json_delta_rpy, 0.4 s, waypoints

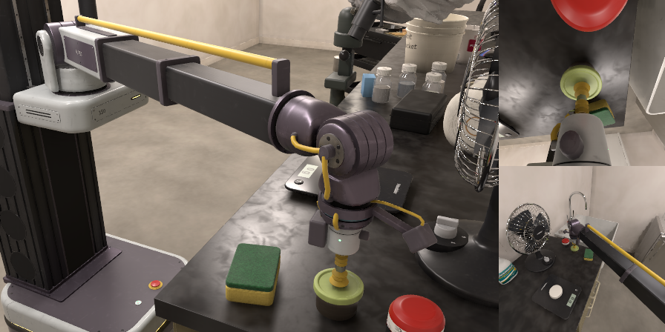R 950 -510 44, 0 0 -100, 0 -100 0, 0. Camera 1052 -1007 446, -38 82 -43, 91 42 1

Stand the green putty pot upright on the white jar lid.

{"arm": {"position": {"x": -0.1, "y": -0.2, "z": -4.0}}}
